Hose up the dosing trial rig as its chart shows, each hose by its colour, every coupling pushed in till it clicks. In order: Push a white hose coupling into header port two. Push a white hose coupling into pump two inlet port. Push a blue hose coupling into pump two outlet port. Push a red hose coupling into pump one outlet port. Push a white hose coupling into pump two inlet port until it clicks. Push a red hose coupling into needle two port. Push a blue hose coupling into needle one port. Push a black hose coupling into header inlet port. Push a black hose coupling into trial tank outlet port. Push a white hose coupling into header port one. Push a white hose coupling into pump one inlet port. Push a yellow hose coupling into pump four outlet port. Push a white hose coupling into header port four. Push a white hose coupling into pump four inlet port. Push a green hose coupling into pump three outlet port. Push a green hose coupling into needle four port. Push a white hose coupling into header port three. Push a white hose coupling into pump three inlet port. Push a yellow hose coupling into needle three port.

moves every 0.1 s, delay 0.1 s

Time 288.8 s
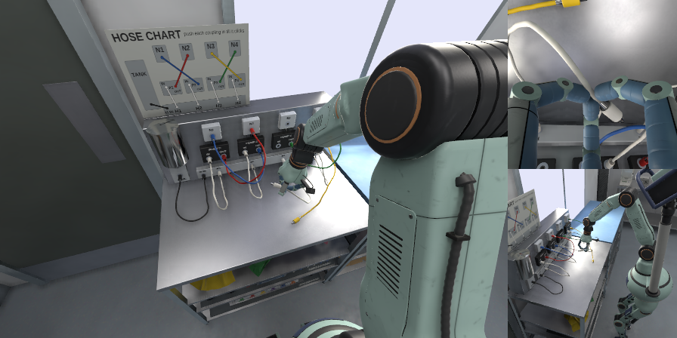C544 R529642375486598511402484515005t500489631i511505632m493502632e543525301 E485545

R514499551502534500500
R511501556502532501500
R506503555502526501500
R501504550501519500500
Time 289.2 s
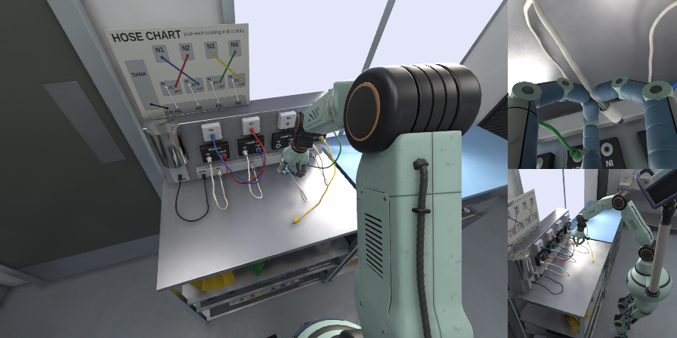C544 R534642397491598518419483557005t500489631i511505632m493502632e543534313 E485545

R497504543501513500500
R495504535501507500500
R495503526502503499500
R496502518t500503499i493498496m507498496
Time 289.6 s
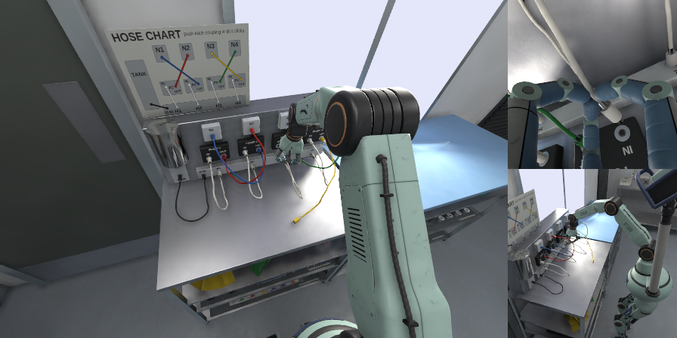C544 R532644413494598519428483567005t500489631i511505632m493502632e542545323 E485545

R497500510501500500500t500502499i493498497m506498496
Rt500501500i495499498m505499498
Rm505499497
Ri494498497
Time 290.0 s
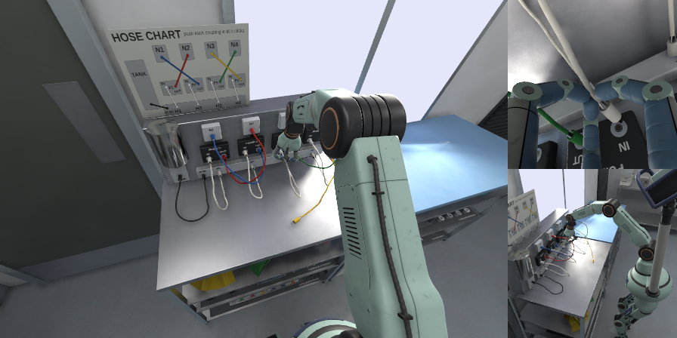C544 R532644416494598520428482567005t500489632i512505633m493502633e541547324 E485545

Rt500502499
R500500501500501500500
R499500504500504500500
R499500507500506500500
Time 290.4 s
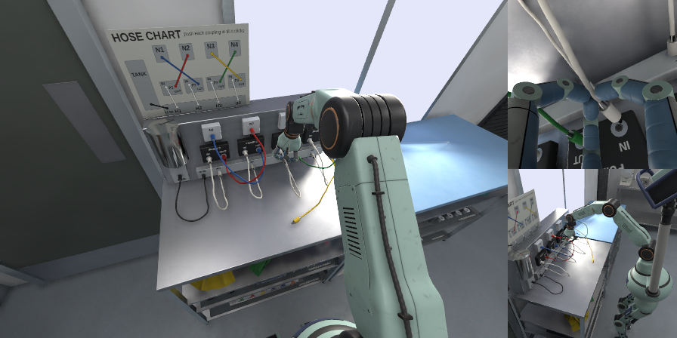C544 R531643417495598520430482569005t500489632i512505633m493502633e541547325 E485545

R499500507500507500500
R499501507500506500500
R499501506500504500500
R500502506
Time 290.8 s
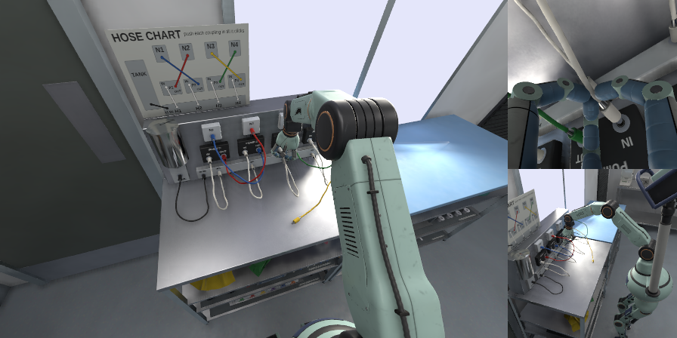C544 R531644419496598520435482574005t500489632i512505633m493502633e541550327 E485545

R500503506
R500503506
R500501505
R499499505m506499497
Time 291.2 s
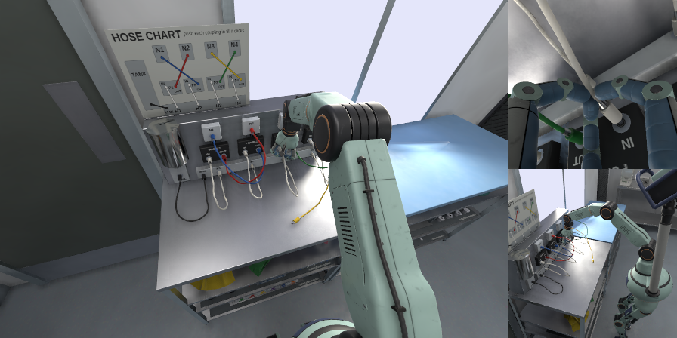C544 R531645422497598520436482574005t500488632i512504633m493502633e541552328 E485545

Rt500503498i492498496m507499496
Rt500504498
Rt500504497i490498495m508498495
Rt500505497i489497494m508498494
R499499502501499500500m509498494
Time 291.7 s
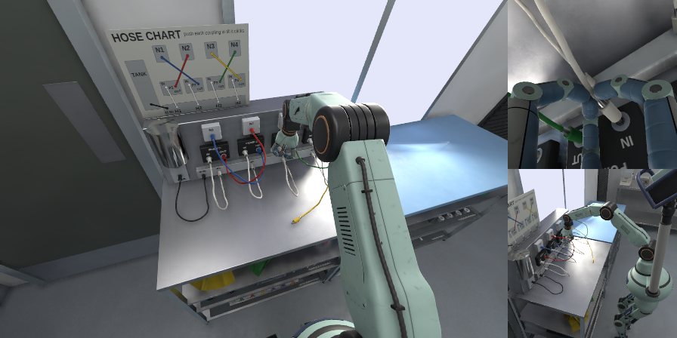C544 R531645422496598520436482574004t500489632i512503633m494501633e541553329 E485545

R499498502505497501500t500505497
R499496502508495502500
R499494502510494502500t500505497i488498494m509498494
R498494502511494503500
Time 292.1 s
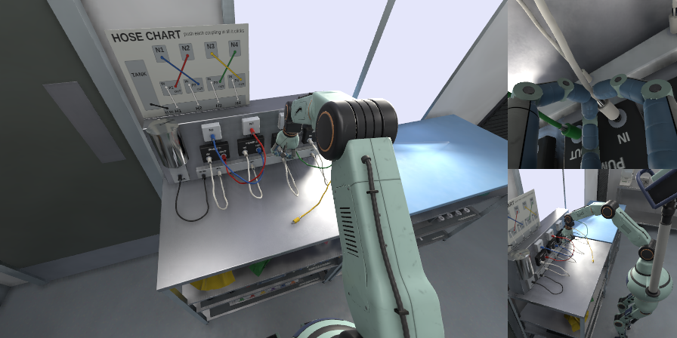C544 R530643423492595531431472567004t500489632i512503632m494500633e541548326 E485545

R496495505512496503500
R496497507513498503500
R496499508511499503500
R496498510508500503500
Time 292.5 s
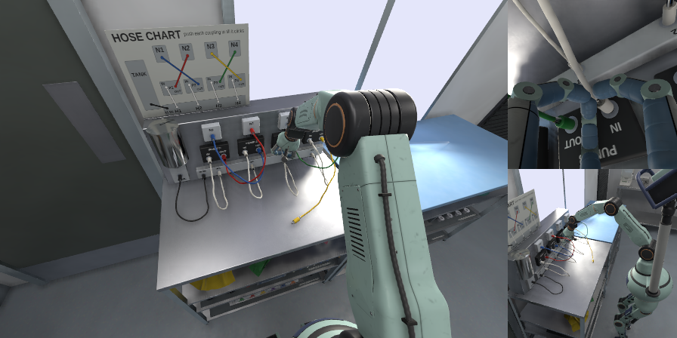C544 R529642425487588545431459559004t500489632i513501632m494498632e542543322 E485545

R496499512505500502500
R496499512
R497498509
R497496508
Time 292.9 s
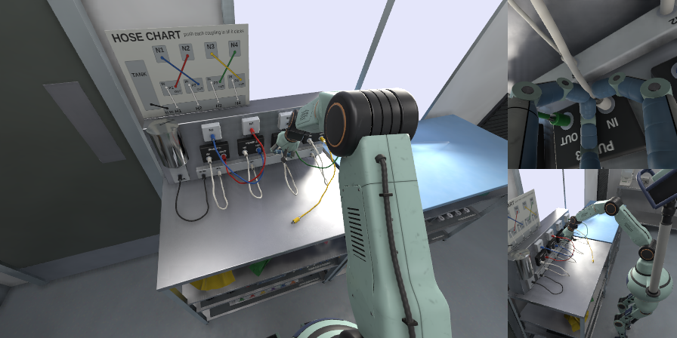C544 R529641427486587548431457558005t500488631i513500632m494498632e542543323 E485545

R495499507t500506497
R493502506
R496504506
R499505507
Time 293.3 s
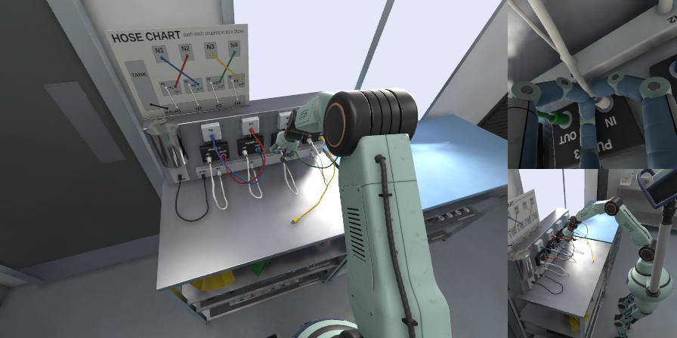C544 R528642427486587548431456558006t500488632i514498631m494497631e542544323 E485545

R500503508
R500500508
R498499507
R496499506
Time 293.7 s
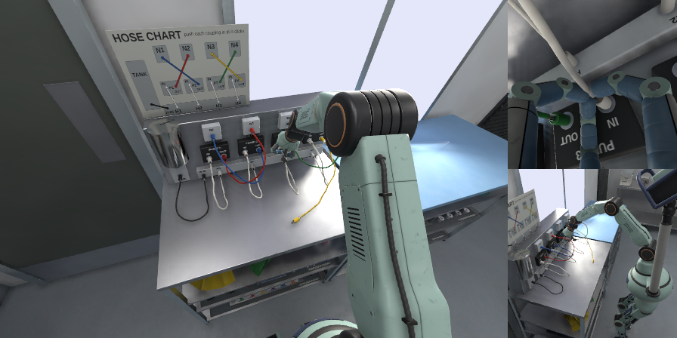C544 R529642427486587548431457558006t500488631i514499632m494497631e542544323 E485545

R495500506
hold
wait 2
R498500503t500505498i491499496m506500496
R499500500499500499500t500499499i497503498m498505499
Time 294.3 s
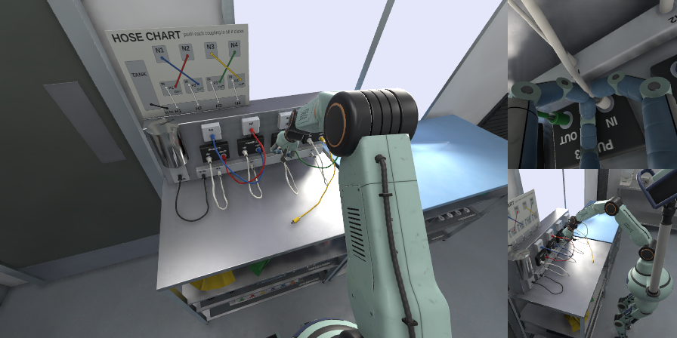C544 R529641426486587548431457558006t500488632i514498632m494498632e542543322 E485545

R500499497495500498500t500492501i503511501m489509501
R502498493489500497500t500490501i505512501m487511501
R504497490484500495500t500490501i505512501m488511501
R505496490482500495500t500496501i504505501m495507501
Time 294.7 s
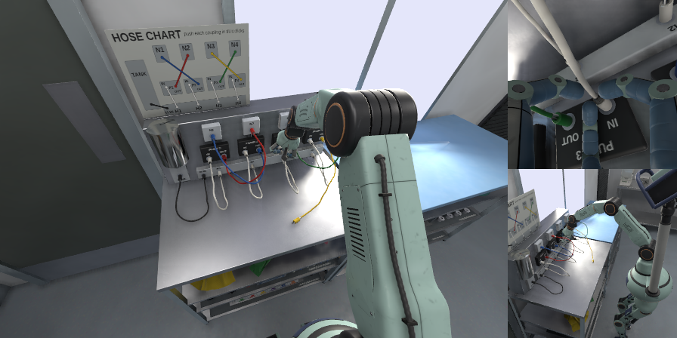C544 R530640422491594532429471564028t500477632i518511632m481509632e542545323 E485545

R503497493488500497500i501501500m499503500
Rt500501500m501501500
R500499499499500499500
R500500500
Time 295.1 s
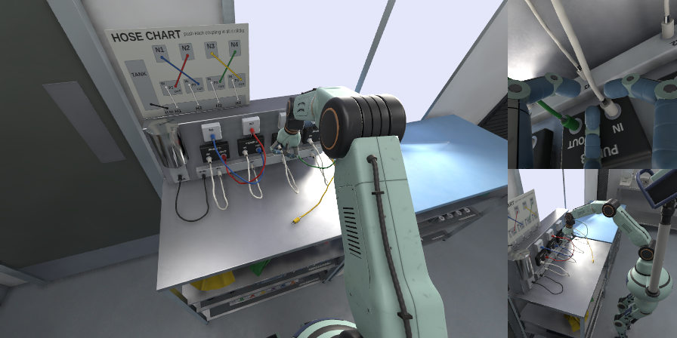C544 R531640421493597525429478566028t500478633i519511632m481511632e542547325 E485545

hold
hold
hold
R502493492500492500500
R505486483499484500500
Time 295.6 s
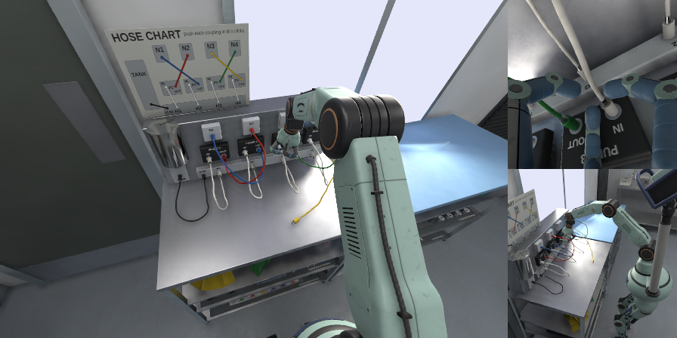C544 R531640420493597525428478565028t500478632i519511632m481511632e542546324 E485545

R509483469498477499500
R511486457497473499500
R513491446497472499500
R514497440497472498500
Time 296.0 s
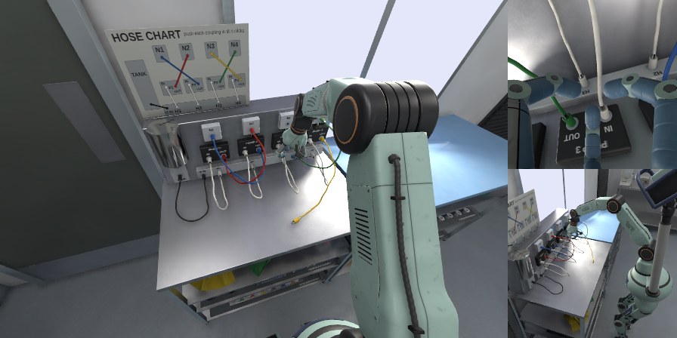C544 R535634405487597519409480537028t500478632i519511632m481511632e545534313 E485545

R515502437497472498500
R514506438497471497500
R513508440497469497500
R511509445497467497500
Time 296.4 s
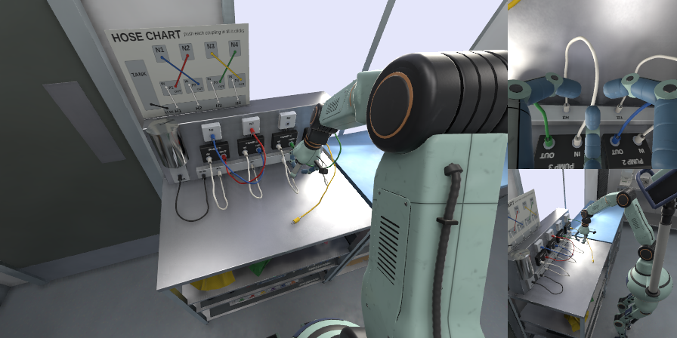C544 R542636375484598509402485490028t500478632i519511632m481511632e548524299 E485545

R508509454498466497500
R506509463498466497500
R504510472499466497500
R501513479499466498500
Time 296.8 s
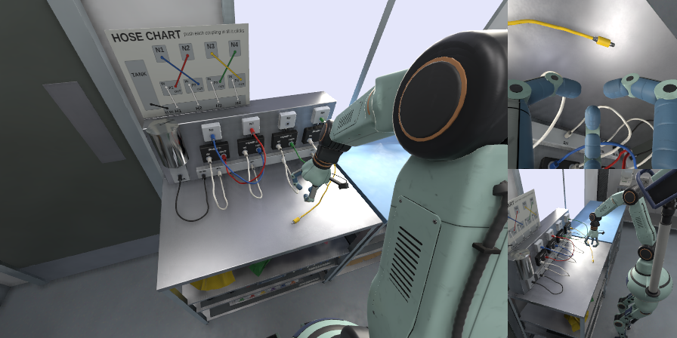C544 R545639360486599501415489448028t500478632i519511632m481511632e548521294 E485545

R499521487499467498500
R498529494500469498500
R496534502500478499500
R496536506500486500500
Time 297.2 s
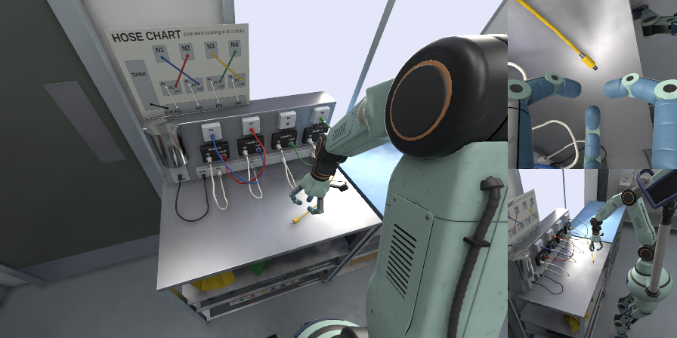C544 R544649355490599495447491415028t500478632i519511632m481511632e547525301 E485545

R497534507501492500500
R498525507501497500500
R499514504
hold
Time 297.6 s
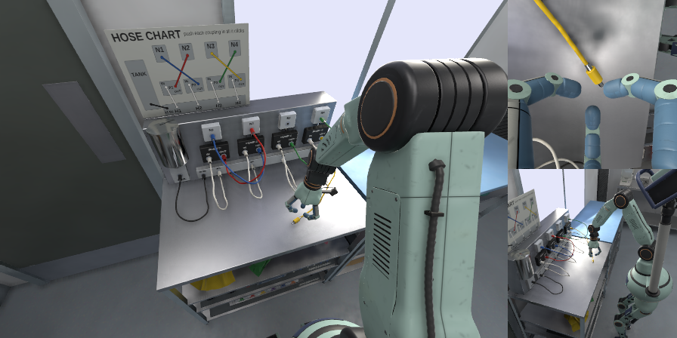C544 R543662358491599494457491410028t500478632i519511632m481511632e547531309 E485545

R500500500
hold
R500502501
R504510505500499500500
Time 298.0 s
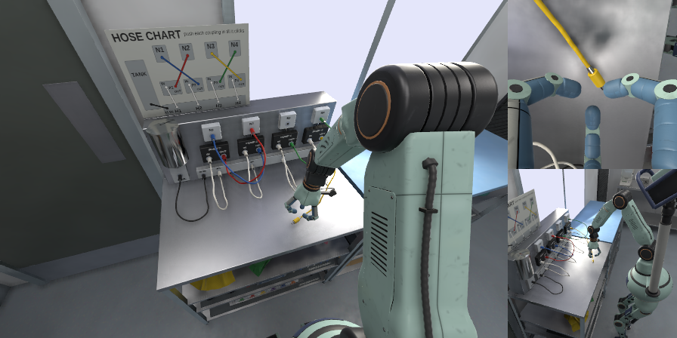C544 R543663358491599494457491410028t500478632i519511632m481511632e547531310 E485545

R509518508
R509524508
R506525506
R503521503
